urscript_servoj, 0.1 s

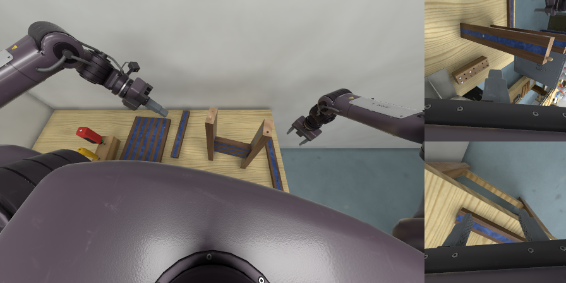R joints 86 37 -125 65 -53 11 -18, 553 -322 126, 0 0 -100, -63 -78 0, 72. L joints 133 95 -130 120 -71 38 -56, 366 256 387, 0 -71 -71, 0 -71 71, 0. Torso joints 821. Base. Camera 115 15 790, 42 11 -90, 25 -97 0
servoj([1.4951, 0.6407, -2.1845, 1.1372, -0.9322, 0.2005, -0.3055]) # right
rq_move(89) # right
servoj([2.3167, 1.6583, -2.2677, 2.0917, -1.2312, 0.6613, -0.9756]) # left
rq_move(255) # left
set_torso([0.821])
set_base([0.000, 0.000, 0.0000])

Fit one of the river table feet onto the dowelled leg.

servoj([1.4971, 0.6406, -2.1837, 1.1426, -0.9345, 0.1966, -0.3016]) # right
servoj([2.3163, 1.6627, -2.2669, 2.0881, -1.2369, 0.6628, -0.9839]) # left
set_base([-0.001, 0.007, 0.0307])
